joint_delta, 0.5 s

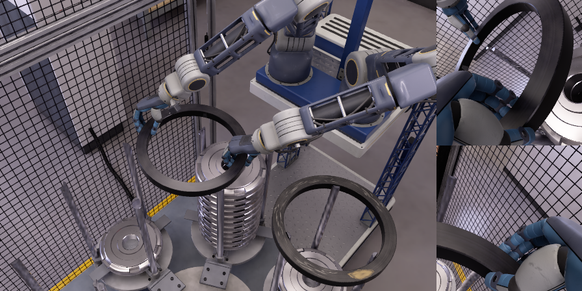R joints -42 40 -56 112 22 9 49, 753 -207 1114, 29 9 -95, 47 -88 7, 21, tips 12 22 104, 18 56 105, 3 56 105, -10 54 102. L joints 55 49 72 118 -24 23 -44, 643 40 1095, 2 -7 -100, -41 91 -7, 22, tips 13 -21 104, 20 -55 105, 3 -56 105, -11 -58 102. Torso joints 656. Camera 1182 486 1940, -47 -46 -75, -70 72 0

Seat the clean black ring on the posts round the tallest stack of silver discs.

R277482375673513454549485t505537481i498480492m501488495r501494497 L697499571661492472444485t505462481i496525489m501511496r501506498
